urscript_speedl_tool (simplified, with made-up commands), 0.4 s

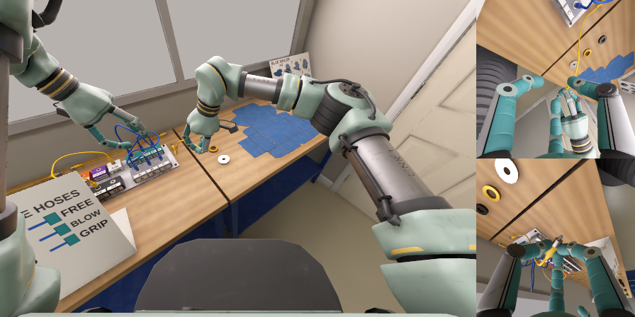R -137 361 399, -35 93 4, -46 -14 -87, 7, tips 0 -15 146, 6 8 142, -6 8 142. L -287 271 351, 35 91 23, -39 -9 92, 45, tips 0 30 147, 26 -15 147, -26 -15 147. Base. Head 0 46. Camera 577, 0 72 69, 100 0 0

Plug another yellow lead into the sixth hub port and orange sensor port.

right: speedl(in_tool([-0.059, -0.018, -0.178, -0.12, -0.45, -0.56]), a=5)
right: rq_move(244)
right: set_thumb([0.000, 0.000, 0.000])
right: set_index([0.000, 0.000, 0.000])
right: set_middle([0.000, 0.000, 0.000])
left: speedl(in_tool([-0.002, 0.000, 0.001, 0.00, 0.00, 0.00]), a=5)
left: rq_move(175)
left: set_thumb([0.000, 0.000, 0.000])
left: set_index([0.000, 0.000, 0.000])
left: set_middle([0.000, 0.000, 0.000])
set_base([0.000, 0.000, 0.000])
set_head([0.00, 0.00])
